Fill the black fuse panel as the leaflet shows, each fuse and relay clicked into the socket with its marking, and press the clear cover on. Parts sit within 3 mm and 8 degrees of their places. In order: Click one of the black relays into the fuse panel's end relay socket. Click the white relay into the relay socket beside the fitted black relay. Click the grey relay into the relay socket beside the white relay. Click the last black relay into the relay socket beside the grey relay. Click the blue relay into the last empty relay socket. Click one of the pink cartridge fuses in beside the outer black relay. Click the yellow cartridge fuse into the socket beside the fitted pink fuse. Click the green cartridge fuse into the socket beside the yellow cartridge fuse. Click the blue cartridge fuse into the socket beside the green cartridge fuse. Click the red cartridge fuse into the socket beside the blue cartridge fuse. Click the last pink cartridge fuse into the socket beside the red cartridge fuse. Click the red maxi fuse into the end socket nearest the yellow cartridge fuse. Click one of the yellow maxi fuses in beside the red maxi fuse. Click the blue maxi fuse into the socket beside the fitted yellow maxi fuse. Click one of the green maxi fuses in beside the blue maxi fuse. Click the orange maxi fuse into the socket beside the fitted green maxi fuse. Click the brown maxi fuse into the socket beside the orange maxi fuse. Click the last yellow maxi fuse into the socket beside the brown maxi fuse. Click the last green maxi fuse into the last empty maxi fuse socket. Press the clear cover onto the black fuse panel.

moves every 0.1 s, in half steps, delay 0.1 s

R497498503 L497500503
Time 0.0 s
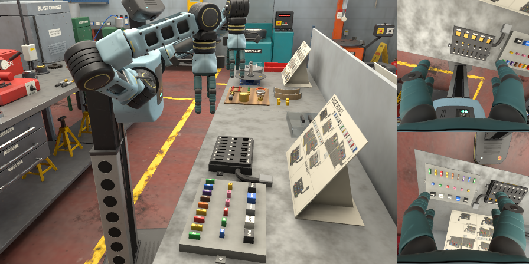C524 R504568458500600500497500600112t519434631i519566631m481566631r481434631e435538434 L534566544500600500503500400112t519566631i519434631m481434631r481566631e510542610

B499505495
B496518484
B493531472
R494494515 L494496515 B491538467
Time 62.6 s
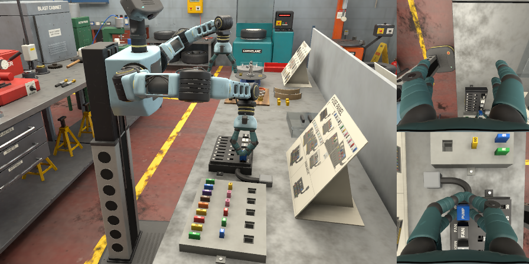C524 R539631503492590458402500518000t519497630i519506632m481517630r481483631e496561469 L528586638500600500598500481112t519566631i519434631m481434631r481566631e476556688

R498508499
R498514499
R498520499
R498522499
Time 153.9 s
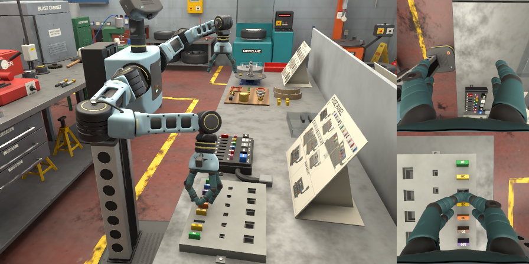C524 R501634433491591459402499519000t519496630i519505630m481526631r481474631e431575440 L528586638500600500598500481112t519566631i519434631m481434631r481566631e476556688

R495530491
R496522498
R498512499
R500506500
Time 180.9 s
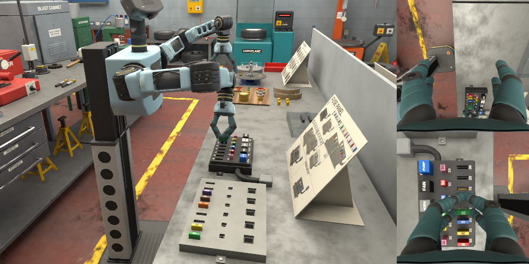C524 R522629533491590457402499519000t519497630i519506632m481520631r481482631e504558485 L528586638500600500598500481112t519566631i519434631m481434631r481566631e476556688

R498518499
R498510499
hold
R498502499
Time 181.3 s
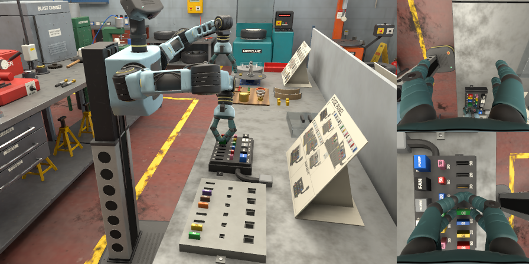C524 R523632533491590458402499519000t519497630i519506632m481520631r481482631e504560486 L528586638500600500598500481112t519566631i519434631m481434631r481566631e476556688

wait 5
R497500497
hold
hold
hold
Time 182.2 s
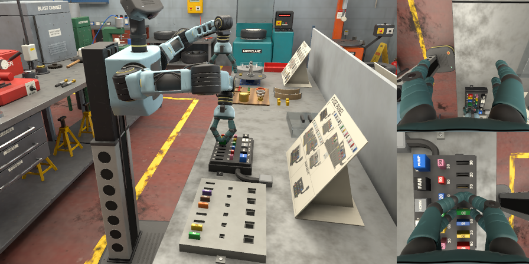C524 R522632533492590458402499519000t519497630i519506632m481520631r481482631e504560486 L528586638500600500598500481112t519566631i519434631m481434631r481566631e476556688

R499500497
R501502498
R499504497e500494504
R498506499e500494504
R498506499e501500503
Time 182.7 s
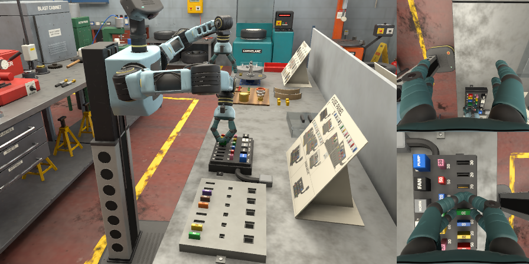C524 R523633533492590458402500519000t519497630i519506632m481520631r481482631e504560486 L528586638500600500598500481112t519566631i519434631m481434631r481566631e476556688

R498508499
hold
hold
hold
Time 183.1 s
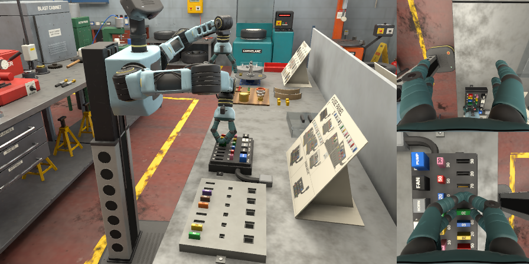C524 R523634533492590458402499519000t519497630i519506632m481520631r481482631e505560487 L528586638500600500598500481112t519566631i519434631m481434631r481566631e476556688

R497508497
R497516497
R497520497
R498520499
R499518497
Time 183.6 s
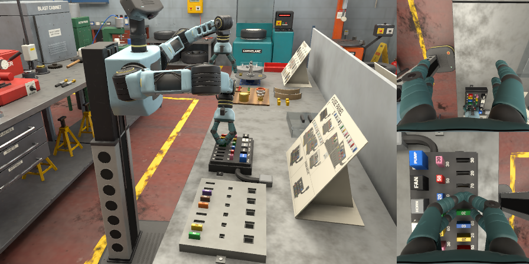C524 R523635533492590458402500519000t519497630i519506632m481520631r481482631e505561487 L528586638500600500598500481112t519566631i519434631m481434631r481566631e476556688

R499516497
R497504497
R497498497
hold
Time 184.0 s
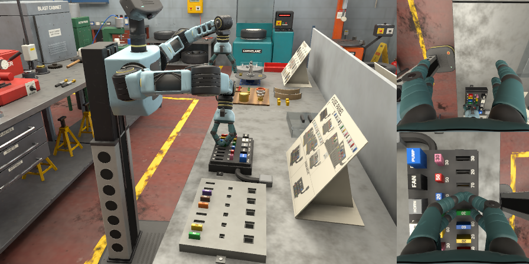C524 R523636533492591458402500519000t519497630i519506632m481520631r481482631e505562487 L528586638500600500598500481112t519566631i519434631m481434631r481566631e476556688

hold
R498498499
hold
hold
Rt500525483m500476489r500524488
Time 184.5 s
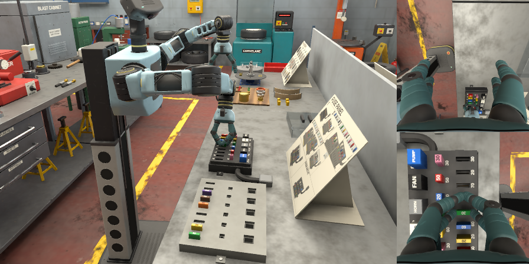C524 R523636533492590458402499519000t519497630i519506632m481520631r481482631e505561487 L528586638500600500598500481112t519566631i519434631m481434631r481566631e476556688

Rm500509500r500490500
Rm500511499r500491499
Rr500491499
Rt500526484m500505500r500493500
R497500497m500498501r500499501
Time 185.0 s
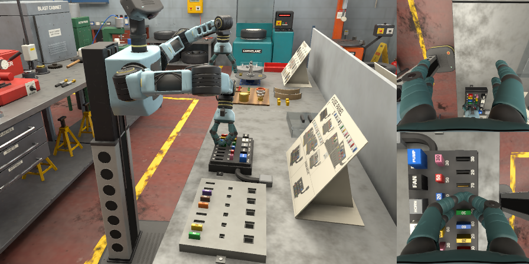C524 R523636533492590458402499519000t519497630i519506632m481529630r481474630e505561487 L528586638500600500598500481112t519566631i519434631m481434631r481566631e476556688

Rm500496501r500501501
Rr500504502
Rm500497500
Rr500501500
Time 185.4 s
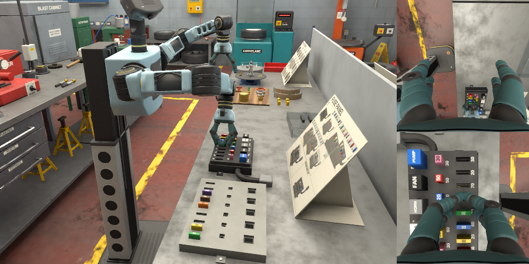C524 R523636533492590458402500519000t519497631i519506632m481527631r481474631e505561487 L528586638500600500598500481112t519566631i519434631m481434631r481566631e476556688

Rm500499500
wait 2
R498482499
R498466495
R492452477
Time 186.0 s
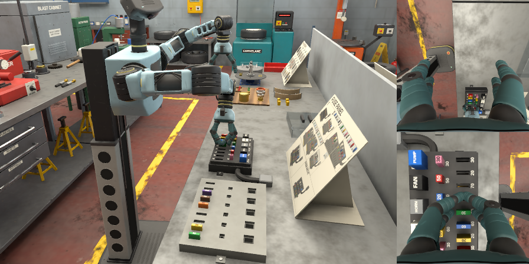C524 R523635533492590458402499519000t519497631i519506632m481525631r481475631e505561487 L528586638500600500598500481112t519566631i519434631m481434631r481566631e476556688

R487450453
R478464419
R474480389
R467494368
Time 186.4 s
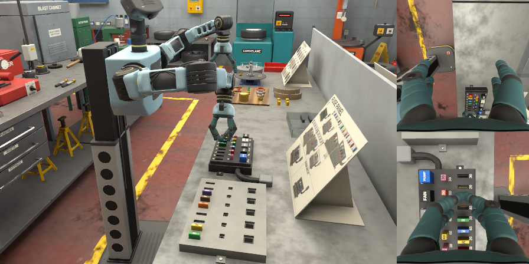C524 R521627524492591458402500518000t519497631i519506632m481525631r481475631e501557479 L528586638500600500598500481112t519566631i519434631m481434631r481566631e476556688

R466502361
R463504362
R463506362e399508406
R465506363
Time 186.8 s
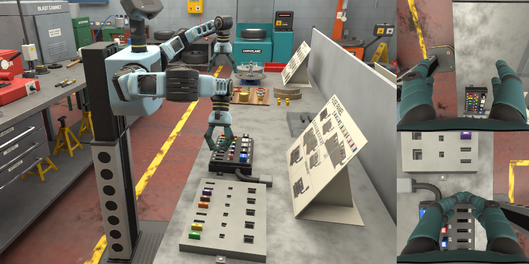C524 R516627501492591459402500518000t519497631i519506632m481525631r481475631e488557460 L528586638500600500598500481112t519566631i519434631m481434631r481566631e476556688

R466506361
R466506361
R464506360
R463506362
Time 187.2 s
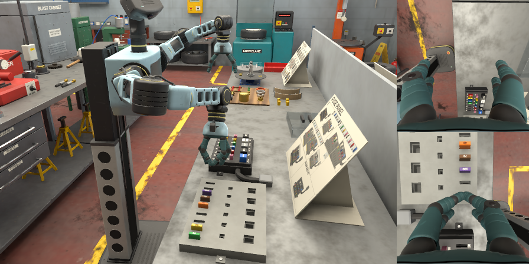C524 R511629477492591459402499518000t519497631i519506632m481525631r481475631e468561446 L528586638500600500598500481112t519566631i519434631m481434631r481566631e476556688

R463506362
R463510362
R465516365
R469526384
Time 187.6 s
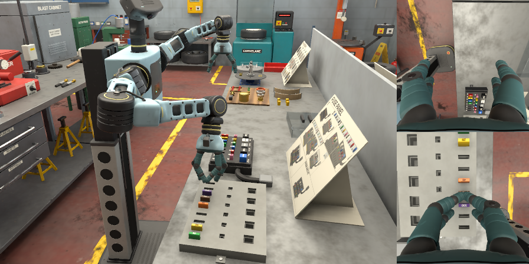C524 R505630454492591460402499519000t519497631i519506632m481525631r481475631e446569440 L528586638500600500598500481112t519566631i519434631m481434631r481566631e476556688

R475534406
R483540443
R491540470
R496532489
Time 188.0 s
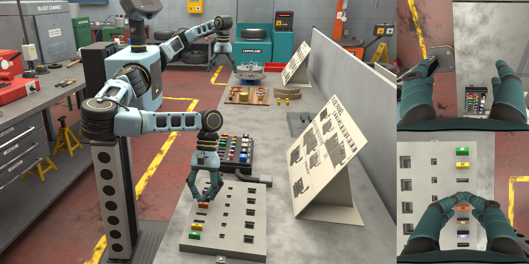C524 R502636440491591459402499519000t519497631i519506632m481525631r481475631e435573440 L528586638500600500598500481112t519566631i519434631m481434631r481566631e476556688

R498522499
R497514501
hold
R498504499
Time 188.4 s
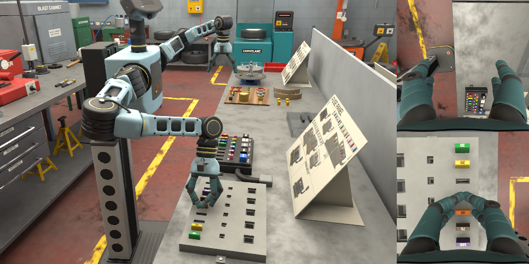C524 R502640439491590458402499519000t519497631i519506632m481525631r481475631e435573440 L528586638500600500598500481112t519566631i519434631m481434631r481566631e476556688

hold
hold
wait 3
R498498504
hold
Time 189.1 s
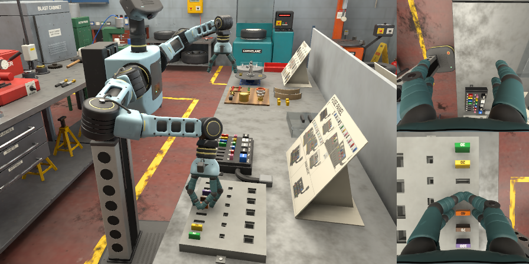C524 R502640439492590458402499519000t519497631i519506632m481525631r481475631e435573440 L528586638500600500598500481112t519566631i519434631m481434631r481566631e476556688

hold
hold
hold
Rt500499500i500495498m500496500r500505500
Ri500498499
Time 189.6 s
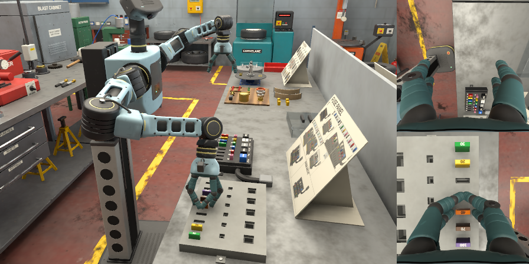C524 R502640439492590458402499519000t519497631i519506632m481525631r481475631e435573440 L528586638500600500598500481112t519566631i519434631m481434631r481566631e476556688

Rm500496500r500505500
Rm500496500r500505500
Rt500504498i500492497m500496499r500504499
Rt500513493i500479488m500482493r500518493
Rt500522487i500466476m500467484r500532483
Rt500528480i500459464m500459474r500541473
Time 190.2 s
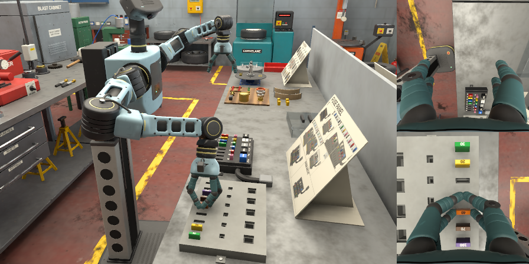C524 R502640439492590458402499519000t519496631i519506632m481521630r481481631e435573440 L528586638500600500598500481112t519566631i519434631m481434631r481566631e476556688

R497492501t500527481i500459465r500540474
R497474501m500460475
R498452504
R502430512
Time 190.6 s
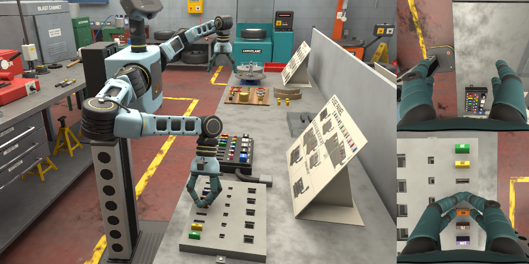C524 R502638439492590458402500519000t519497630i519506632m481520630r481481630e435573440 L528586638500600500598500481112t519566631i519434631m481434631r481566631e476556688

R504422530
R512430564
R520446596
R526470618
